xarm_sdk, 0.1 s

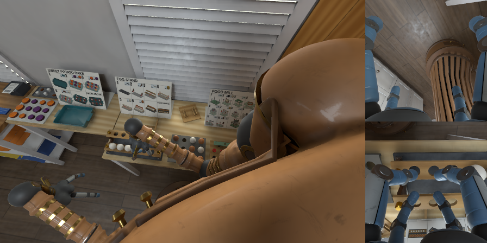R 476 -15 138, 3 3 -100, 100 6 3, 52, tips 0 -36 179, 35 0 179, 0 35 179, -35 0 179. L 434 418 131, 0 0 -100, 86 -50 0, 195, tips 0 110 179, 110 0 179, 0 -110 179, -110 0 179. Base. Camera 89 -36 991, 42 -28 -86, -56 -83 0
right.set_servo_cartesian([475.5, -15.1, 137.6, 178.3, -1.4, 93.6])
right.set_gripper_position(224)
right.move_thumb(0.0, -35.8, 178.5)
right.move_index(35.1, 0.3, 179.0)
right.move_middle(0.3, 35.3, 179.3)
right.move_ring(-35.3, -0.1, 179.1)
left.set_servo_cartesian([434.1, 417.7, 131.2, 180.0, 0.3, 59.8])
left.set_gripper_position(850)
left.move_thumb(0.0, 109.8, 178.8)
left.move_index(109.8, 0.0, 178.8)
left.move_middle(0.0, -109.8, 178.8)
left.move_ring(-109.8, 0.0, 178.8)
base.move(0.0, 0.0, 0.0)

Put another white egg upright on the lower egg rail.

right.set_servo_cartesian([433.7, -63.1, 130.2, 178.8, -0.7, 93.5])
right.set_gripper_position(223)
right.move_index(35.0, 0.3, 179.1)
right.move_middle(0.3, 35.2, 179.3)
right.move_ring(-35.2, -0.1, 179.1)
left.set_servo_cartesian([434.5, 417.9, 130.9, 180.0, 0.2, 59.8])
base.move(0.0, 0.1, 0.0)
